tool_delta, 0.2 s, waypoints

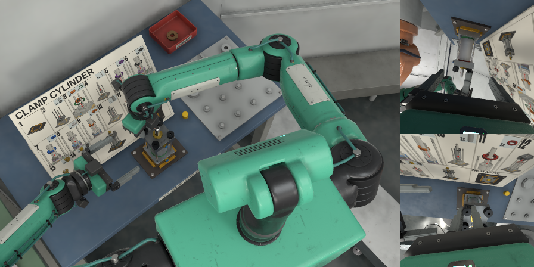R -107 1286 610, 0 100 0, 57 0 82, 20. L -167 1298 537, 72 21 66, -67 0 74, 110. Base. Camera 1436, 4 91 42, 100 -4 0

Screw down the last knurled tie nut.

R500500500500500550514 L500500500 B500500500
